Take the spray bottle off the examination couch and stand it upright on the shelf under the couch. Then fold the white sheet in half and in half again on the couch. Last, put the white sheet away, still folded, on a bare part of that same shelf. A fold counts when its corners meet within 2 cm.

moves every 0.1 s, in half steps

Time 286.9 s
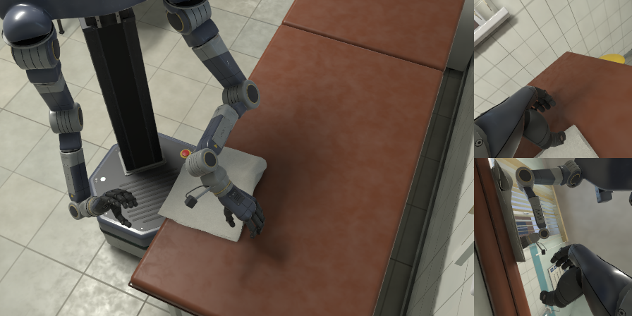C555 R421842437570488430527414543060t515509625i521585625m504585625r487585621l472587609e368812505 L504830420512598486417517553056t515488624i521418626m504417625r488417622l473415610e504796514

L445478567499502497500
L445486571e480526544
L445496571499502497500e478526548
L447500571498502496500e471528553
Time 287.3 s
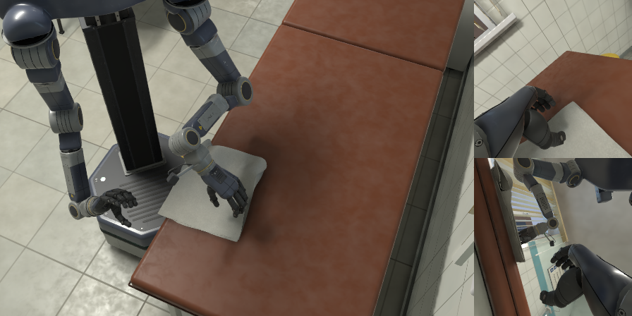C555 R421842437570488430527414543060t515509625i521585625m504585625r487585621l472587609e368812505 L492827435514598484418520554056t515488624i521418626m504417625r488417622l473415610e499802524

L448500573498502496500e464528557
L448500573498502496500e461524558
L452502567498502496500e468516551
L458504556e484508538
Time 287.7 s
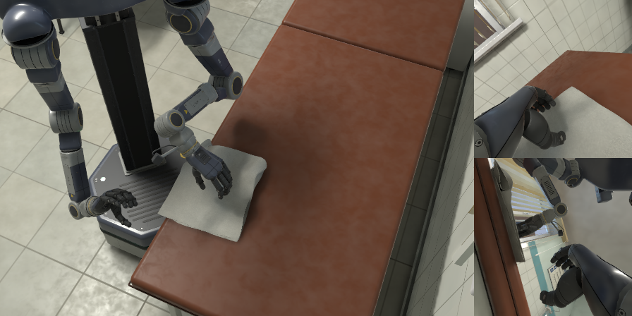C555 R421842437570488430527414543060t515509625i521585625m504585625r487585621l472587609e368812505 L481827450516597482419523554056t515488624i521418626m504417625r488417622l473415610e492808537

L466508543501500498500
L473514533501500498500
L480518525
L484522520
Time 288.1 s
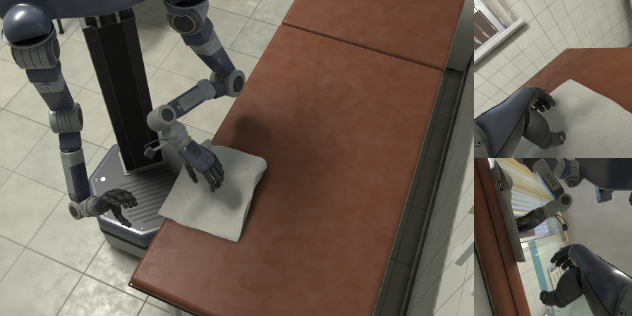C555 R421842437570488430527414543060t515509625i521585625m504585625r487585621l472587609e368812505 L476830457517597482420524554056t515488624i521418626m504417625r488417622l473415610e493807540

L489526512
L497526505
L499524502
L499520502
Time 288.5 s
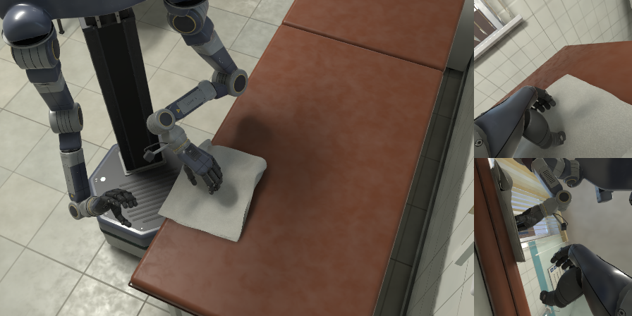C555 R421842437570488430527414543060t515509625i521585625m504585625r487585621l472587609e368812505 L475836458517597482420524554056t515488624i521418626m504417625r488417622l473415610e495806540

L499516502
L499512502
L500508500
L502504501
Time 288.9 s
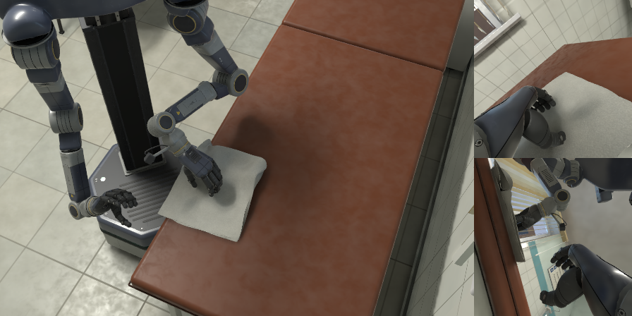C555 R421842437570488430527414543060t515509625i521585625m504585625r487585621l472587609e368812505 L475839458517597482420524554056t515489624i521418626m504417625r488417622l473415610e496806540

L501500506
L503500509
L504500512
L505500513t499501500
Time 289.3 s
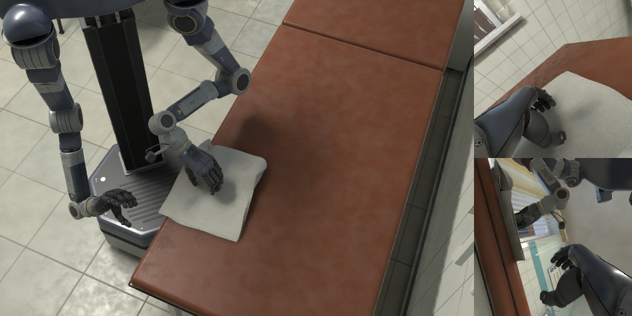C555 R421842437570488430527414543060t515509625i521585625m504585625r487585621l472587609e368812505 L476839459517597482419524554055t516488624i521418626m504417625r488417622l473415610e498805541

L505500513t498501500
L504500512
L502500508
L503500507t498501500
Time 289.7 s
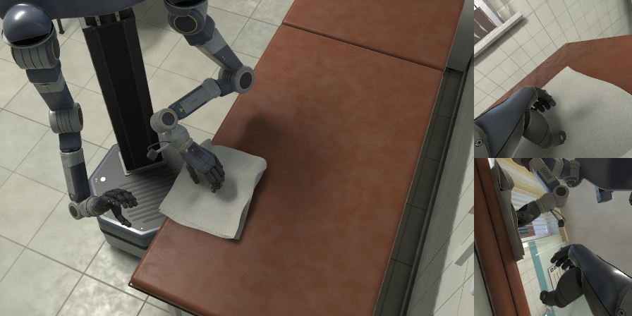C555 R421842437570488430527414543060t515509625i521585625m504585625r487585621l472587609e368812505 L477839461517597482419524554055t516488624i521418626m504417625r488417622l473415610e501804541

L501500506t497501500
Lt497502500
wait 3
L502500501
L504500501
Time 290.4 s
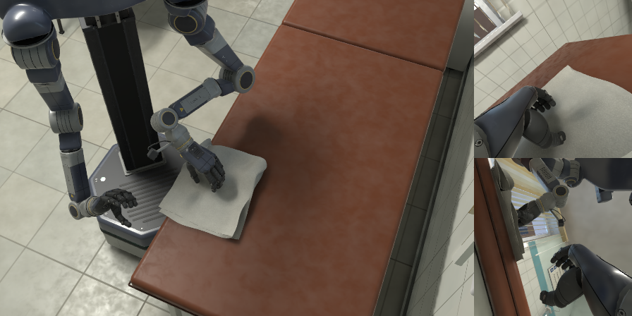C555 R421842437570488430527414543060t515509625i521585625m504585625r487585621l472587609e368812505 L477839462517597482419524554056t515488625i521418626m504417625r488417622l473415610e501804542

L506498499
L503496499t498501499
L502492501
L499486502
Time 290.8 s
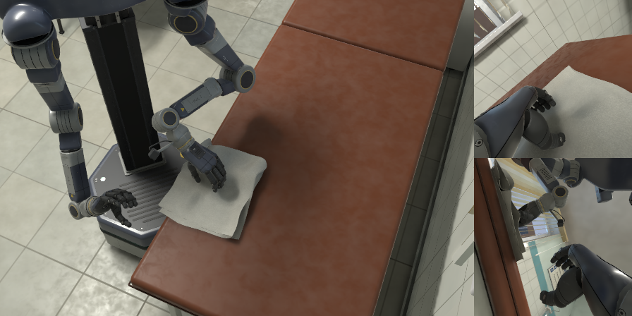C555 R421842437570488430527414543060t515509625i521585625m504585625r487585621l472587609e368812505 L478838461517597482419524554057t513490624i521418626m504417625r488417622l473415610e502803542

L499476502t501499501
L499468502t502499501
L498456506
L495446511
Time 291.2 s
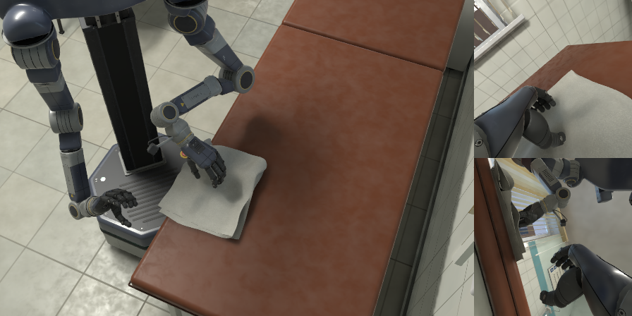C555 R421842437570488430527414543060t515509625i521585625m504585625r487585621l472587609e368812505 L478831462517597482420524554056t515489625i521418626m504417625r488417622l473415610e501804541

L493442517
L494446520
L495466514
hold
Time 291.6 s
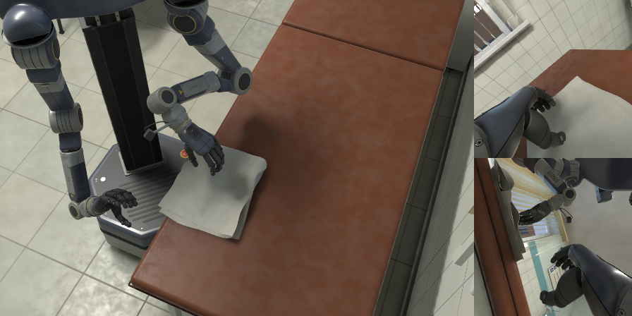C555 R421842437570488430527414543060t515509625i521585625m504585625r487585621l472587609e368812505 L477820465517597482420524554056t515489625i521418626m504417625r488417622l473415610e499805540

L499498502
hold
L502500497
L520502467
L538504436501500503500
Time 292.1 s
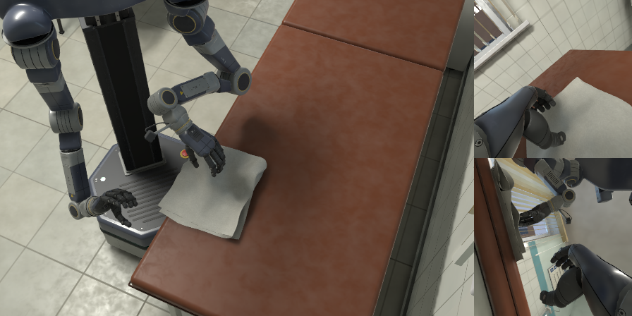C555 R421842437570488430527414543060t515509625i521585625m504585625r487585621l472587609e368812505 L479820462517597482420524554056t515489625i521418626m504417625r488417622l473415610e497806540

L547504423502498504500
L548504421502498504500
L548504421
L551502421499498502500e540474438
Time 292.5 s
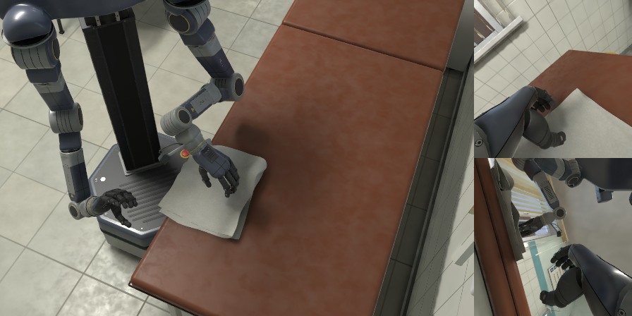C555 R421842437570488430527414543060t515509625i521585625m504585625r487585621l472587609e368812505 L489822445514598485418520554056t515489625i521418626m504417625r488417622l473415610e494806532

L551502421501498503500e544468435
L548502421501498503500e536468440
L543508430501498503500e526472447
L537514438e518476459
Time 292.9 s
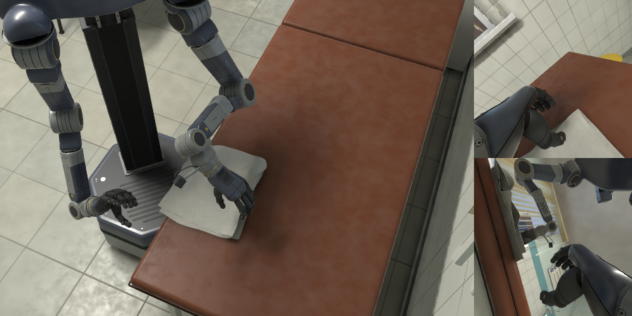C555 R421842437570488430527414543060t515509625i521585625m504585625r487585621l472587609e368812505 L499823428512598487417517553056t515489625i521418626m504417625r488417622l473415610e502800518

L529518454e511482473
L521520468
L517520475
L515522478
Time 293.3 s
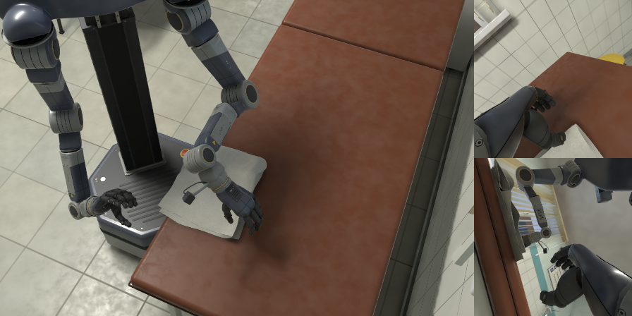C555 R421842437570488430527414543060t515509625i521585625m504585625r487585621l472587609e368812505 L504828419512598487417517553056t515489625i521418626m504417625r488417622l473415610e503797513

L509526487
L502528497
L499528502
L498526503
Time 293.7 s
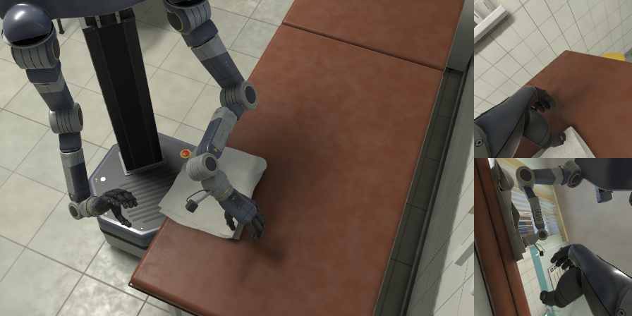C555 R421842437570488430527414543060t515509625i521585625m504585625r487585621l472587609e368812505 L506834417512598486417518553056t515489625i521418626m504417625r488417622l473415610e502797514

L499522502
L500518500
L499512502
L499508502
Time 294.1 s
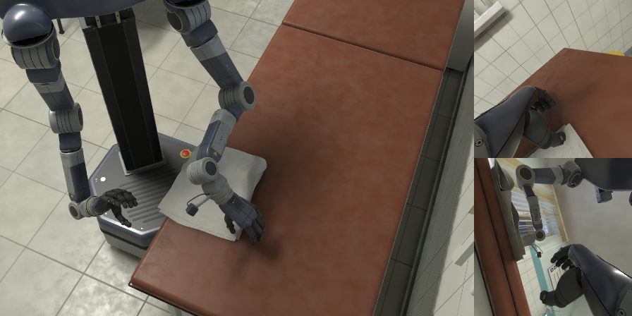C555 R421842437570488430527414543060t515509625i521585625m504585625r487585621l472587609e368812505 L505839417512598486417518553056t515489625i521418626m504417625r488417622l473415610e501798514

L502504501
L504500498
hold
L503500499
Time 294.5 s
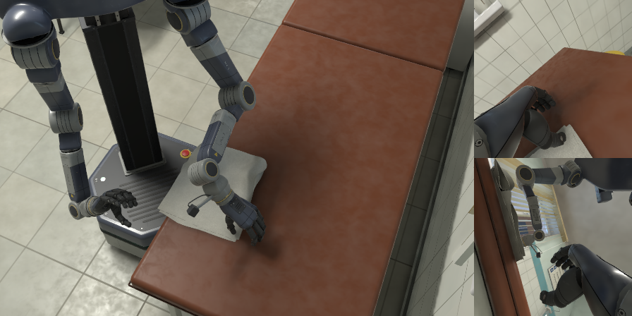C555 R421842437570488430527414543060t515509625i521585625m504585625r487585621l472587609e368812505 L506839417512598486417517553057t515490625i521418626m504417625r488417622l473415610e501798514

hold
Lt500498500
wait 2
L503500499t500497499
L506500499
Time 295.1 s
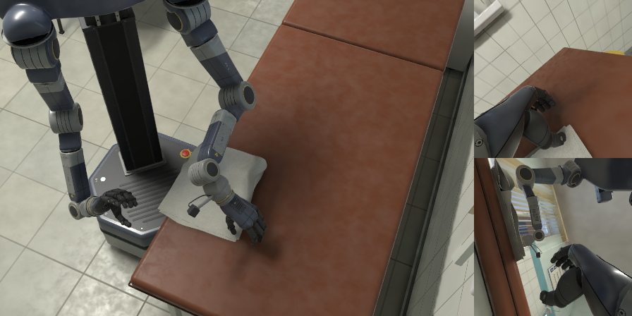C555 R421842437570488430527414543060t515509625i521585625m504585625r487585621l472587609e368812505 L507839417512598486417517553057t515489624i521418626m504417625r488417622l473415610e501798514

hold
hold
L499494502
L499490502
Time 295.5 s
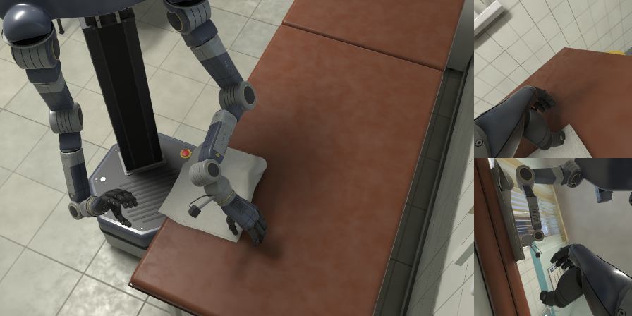C555 R421842437570488430527414543060t515509625i521585625m504585625r487585621l472587609e368812505 L507839417512598486417518553055t515487624i521418626m504417625r488417622l473415610e501798514

L499484502t500501501
L499476502e511492495
L499468504
L496460509
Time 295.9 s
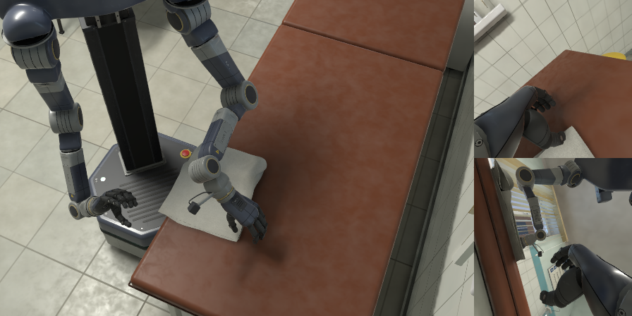C555 R421842437570488430527414543060t515509625i521585625m504585625r487585621l472587609e368812505 L507834417512598486417518553056t515488625i521418626m504417625r488417622l473415610e503797513

L485450529
L475442548
L469448564e498514532
L467460574e494518542
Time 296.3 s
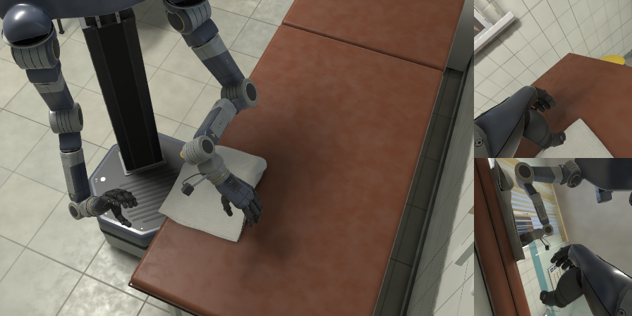C555 R421842437570488430527414543060t515509625i521585625m504585625r487585621l472587609e368812505 L503823426512598486417518553056t515488625i521418626m504417625r488417622l473415610e503799518

L468470580502500501500e485524548
L468476582e477526552
L468478582e471526553
L467478577e468522551
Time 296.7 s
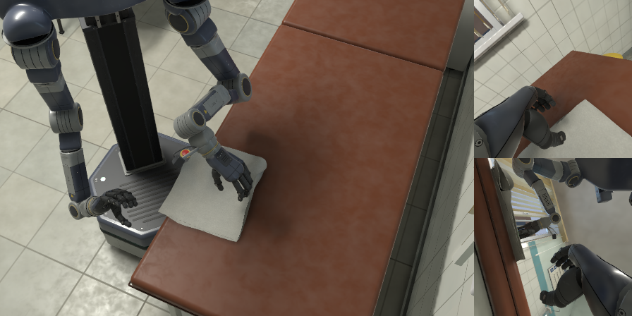C555 R421842437570488430527414543060t515509625i521585625m504585625r487585621l472587609e368812505 L496817444512598486417518553056t515488625i521418626m504417625r488417622l473415610e498804530

L479486549
hold
hold
hold
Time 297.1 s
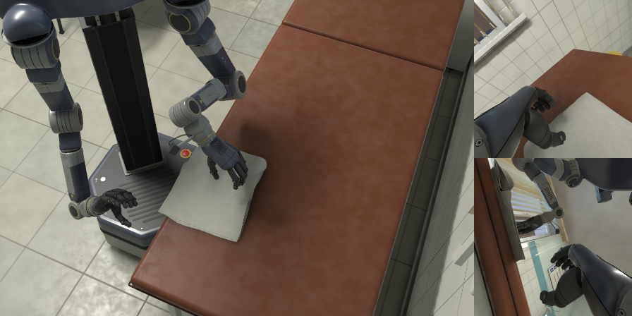C555 R421842437570488430527414543060t515509625i521585625m504585625r487585621l472587609e368812505 L493815450512598486417517553056t515488625i521418626m504417625r488417622l473415610e495806534

hold
hold
L498500503
hold
hold
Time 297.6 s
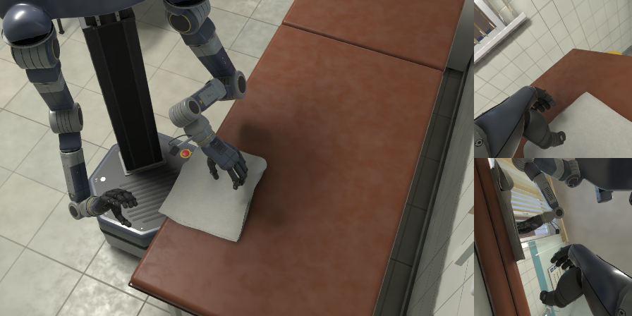C555 R421842437570488430527414543060t515509625i521585625m504585625r487585621l472587609e368812505 L493815450512598486417517553056t515488625i521418626m504417625r488417622l473415610e495806534

hold
R499494502 L501494503
R499482502e499484502 L501482503e500484500
R499466502e500466500 L499466502e500466500
R499452502e499458504 L497452501e502456497
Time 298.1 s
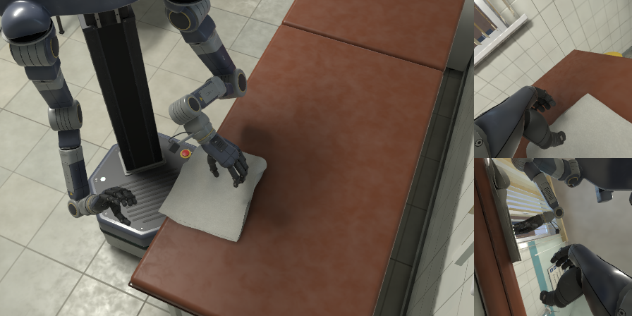C555 R421838437570488430528414543060t515509625i521585625m504585625r487585621l472587609e368808506 L493811450512598486417517553056t515488625i521418626m504417625r488417622l473415610e495802534

R501448503e499458512 L499448502e504456493
R499452502e500460507 L499452502e502458497
R499460502e500460500 L499460502e500460500
R500470500e501462488 L499470502e497462508
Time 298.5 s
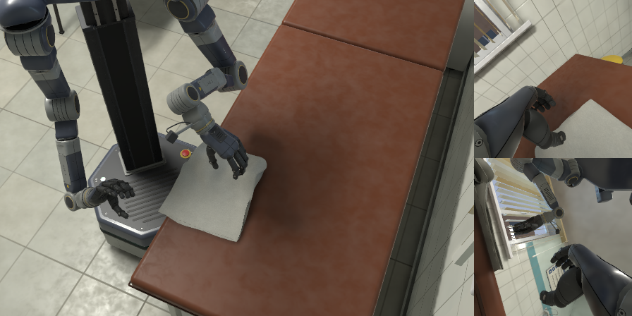C555 R421828437570488430528414543060t515509625i521585625m504585625r487585621l472587609e368799508 L493801450512598486417517553056t515488625i521418626m504417625r488417622l473415610e496793533

R500484500e500472483 L499484502e495474511
R499496502
hold
hold
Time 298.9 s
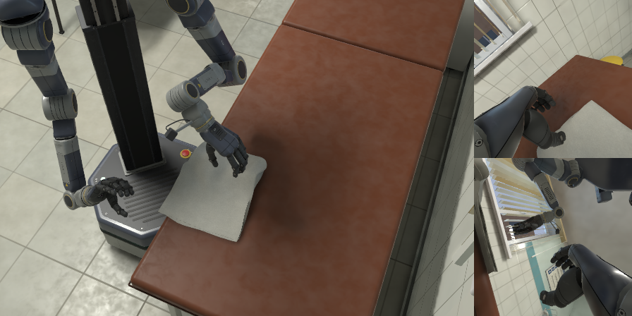C555 R421826437570488430527414543060t515509625i521585625m504585625r487585621l472587609e368796505 L493799450512598487417517553056t515488625i521418626m504417625r488417622l473415610e495790534

hold
hold
L500498500
L496498495497502501500
L491500489493504503500e488506504
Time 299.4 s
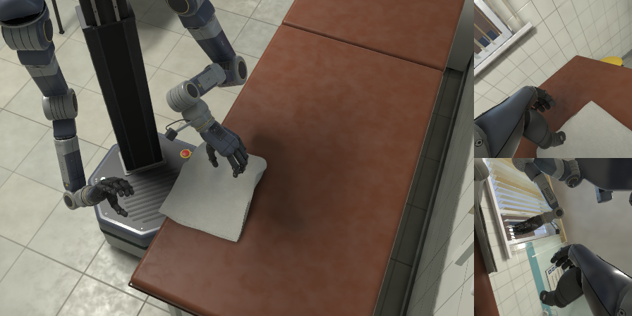C555 R421826437570488430527414543060t515509625i521585625m504585625r487585621l472587609e368796505 L493799449511598486417517553056t515488625i521418626m504417625r488417622l473415610e495790534

L485500483491506506500e477510506
L480498477490508508500e473510504
L479496471486510507500e469510506
L476496467482512509500e463512511
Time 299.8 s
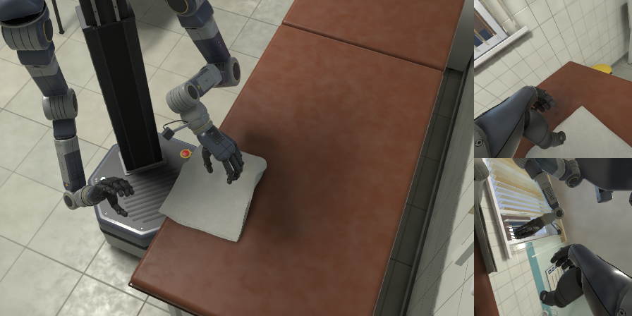C555 R421826437570488430527414543060t515509625i521585625m504585625r487585621l472587609e368796505 L489799444505597477419517557056t515488625i521418626m504417625r488417622l473415610e489792535

L473494465481512511500e457514514
L471494464478512512500e451512515
L473496465476512510500e445512521
L475498469474512509500e442510526
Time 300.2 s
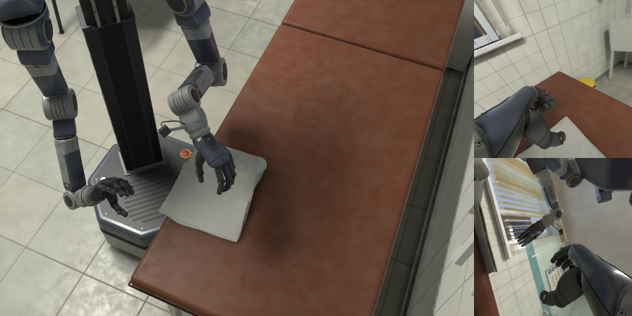C555 R421826437570488430527414543060t515509625i521585625m504585625r487585621l472587609e368796505 L482798435494592462423520561056t515488625i521418626m504417625r488417622l473415610e479795538

L476500474474512507500e438508531
L480502479474510507500e435504536
L483506486472508505500e432500541
L488510497474508502500e433494546
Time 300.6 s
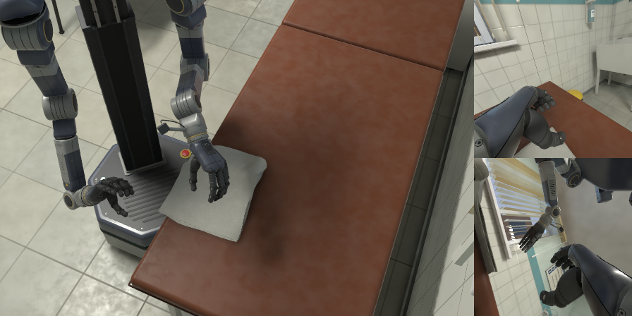C555 R421826437570488430527414543060t515509625i521585625m504585625r487585621l472587609e368796505 L478798429486583446427528563056t515488625i521418626m504417625r488417622l473415610e466796546

L492516509476506500500e436490551
L494520520476504496500e440484556
L498526532478504493500e443480560
L500530543481504489500e448474564
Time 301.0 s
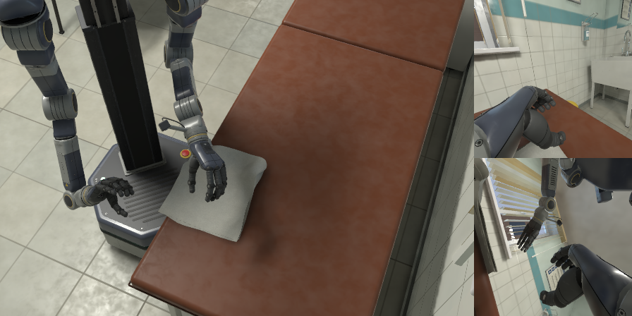C555 R421826437570488430527414543060t515509625i521585625m504585625r487585621l472587609e368796505 L476803432485573433431540560056t515488625i521418626m504417625r488417622l473415610e452792558

L502534554481504485500e454468565
L501534566483504482500
L502532576486504481500
L502530583487506479500
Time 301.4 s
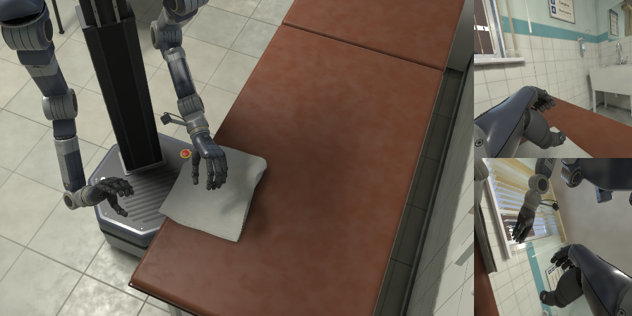C555 R421826437570488430527414543060t515509625i521585625m504585625r487585621l472587609e368796505 L477810446492566425439556556056t515488625i521418626m504417625r488417622l473415610e443784573

L499526591491508477500
L498522595492510476500
L499514598493512474500
L499510598495514472500
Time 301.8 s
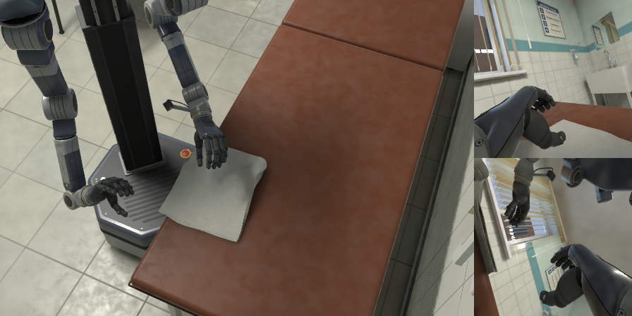C555 R421826437570488430527414543060t515509625i521585625m504585625r487585621l472587609e368796505 L478815467499562422455569556056t515488625i521418626m504417625r488417622l473415610e439773587

L498504595495514475500
L496498592495514475500
L497494587496516478500
L497490580497516479500
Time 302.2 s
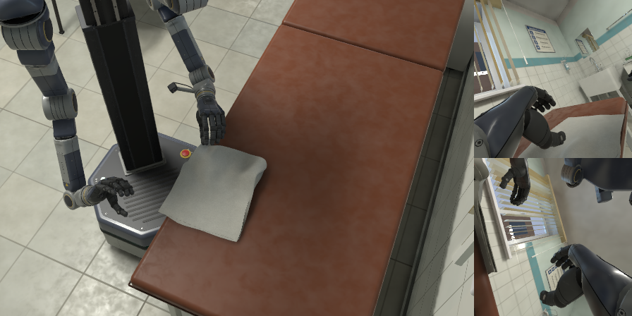C555 R421826437570488430527414543060t515509625i521585625m504585625r487585621l472587609e368796505 L477815488501560420476578558056t515488625i521418626m504417625r488417622l473415610e439762596

L498488571496516481500
L498486564497516483500
L499486555497514486500
L499488545498510489500
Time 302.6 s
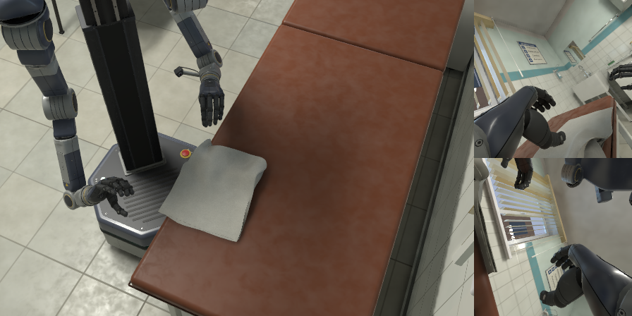C555 R421826437570488430527414543060t515509625i521585625m504585625r487585621l472587609e368796505 L477812502500558419494581558056t515488625i521418626m504417625r488417622l473415610e442755602

L498490535498508492500
L498492525500508493500
L500496514
L501498506
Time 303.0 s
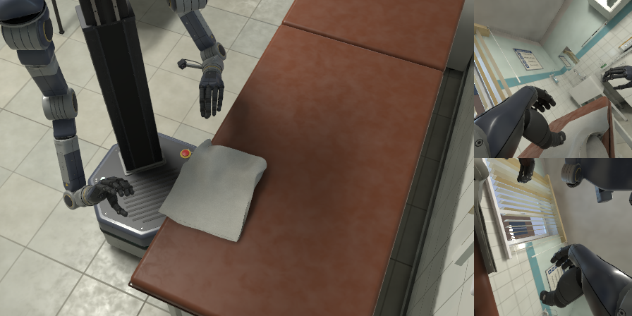C555 R421826437570488430527414543060t515509625i521585625m504585625r487585621l472587609e368796505 L477810508499558418501582558056t515488625i521418626m504417625r488417622l473415610e443751605

hold
hold
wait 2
L499500497498500499500
hold
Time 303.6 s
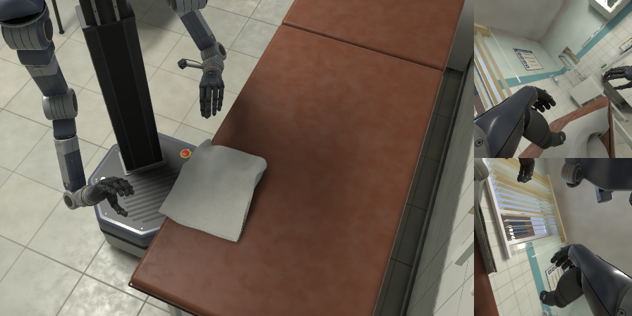C555 R421826437570488430527414543060t515509625i521585625m504585625r487585621l472587609e368796505 L477810508499557418501582557056t515488625i521418626m504417625r488417622l473415610e443751605

hold
hold
R503506507514500497500t500495500i500504500m500505500r500505500l500504500 L489510502t500507500i500493500m500493500r500493500l500496500
R508510513528502495500 L478520504497500501500t500516500i500485500m500485500r500485500l500489497
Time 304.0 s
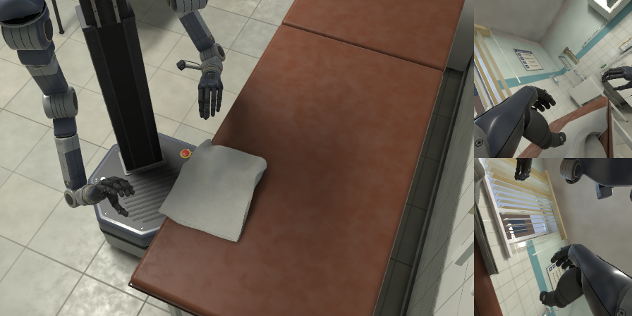C555 R421827438570492429526411536065t515507625i521587625m504587625r487588621l472590609e368796507 L475812508499557418501582557064t515492625i521414626m504413626r488413622l472412609e443752604

R510512517533502494500 L477524506t500519499i500482500m500480500r500483499l500486495
R509512516533500494500l500501500 L476524508497500501500t500515499
R507514514533500494500i500501500 L476526508497500501500i500494499r500492500l500493497
R507514514534500492500 L475524505i500497499l499495497
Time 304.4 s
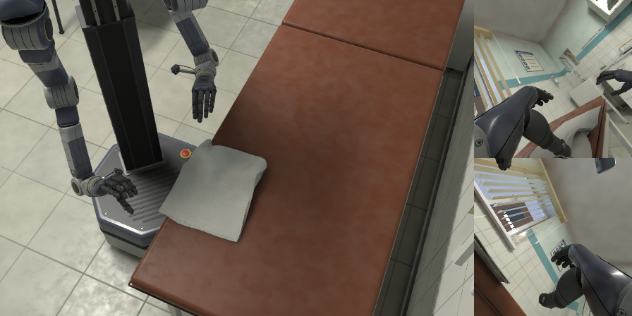C555 R424830441570507429521403512070t515505625i521589625m504589625r487590621l472592608e367795516 L470817510499555416500584555096t515510624i521398625m504396626r488396622l473400605e441754602

R509514516533502494500 L476526503497502501500
R512516515532502495500 L474530502496502499500
R517520518532500500500 L475540498
R520524523531500504500 L474552492497500501500
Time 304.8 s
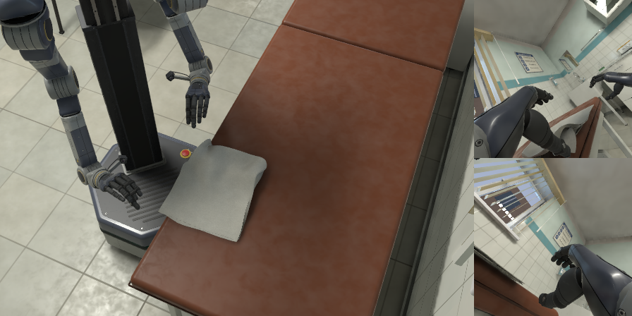C555 R427835445570523432519403487070t515504625i521589625m504589625r487590621l472592608e366793524 L464825510498553415501585553096t515510623i521397625m504396625r488395622l472400605e440758600

R526530525528502512500 L475564483496500499500
R531534526524502518500 L478570475496500499500
R530530520517500518500 L483562474
R524524514513500513500 L490550476
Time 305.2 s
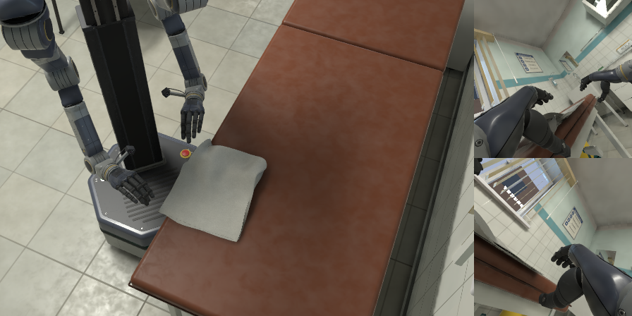C555 R433843450565542437530409471070t515504625i521589625m504589625r487590621l472592608e365790531 L460839505499550413501587550096t515510623i521397625m504396625r488395622l472400605e442770591

R523520508508500510500 L494540477500500500500
R523516506506500506500 L495532475
R513510502 L498518484
R504504501502500501500 L499506494
